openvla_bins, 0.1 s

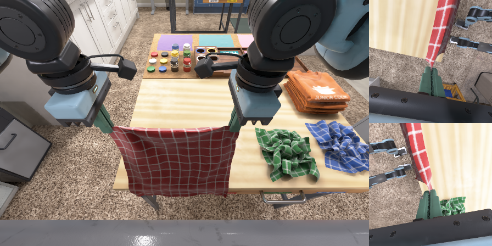R 114 5 336, 0 61 79, 0 -79 61, 2. L -175 8 336, 0 61 79, 0 79 -61, 2. Base. Head 0 53. Camera 1273, 0 -61 -80

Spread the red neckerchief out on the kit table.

128 122 137 128 128 128 0 128 123 137 128 128 128 0 128 128 128 128 128
